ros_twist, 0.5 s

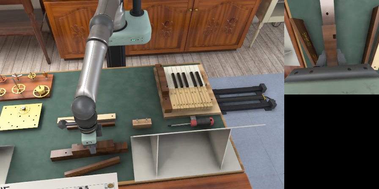R 784 -112 49, 10 0 -100, -99 -3 -10, 32. Base. Camera 1243 6 891, -64 9 -76, 12 99 2

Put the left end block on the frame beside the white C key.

twist: {linear: {x: -0.015, y: -0.033, z: 0.115}, angular: {x: 0.00, y: 0.00, z: 0.00}}
gripper: {position: 0.000}
cmd_vel: {linear: {x: 0.000, y: 0.000}, angular: {z: 0.000}}
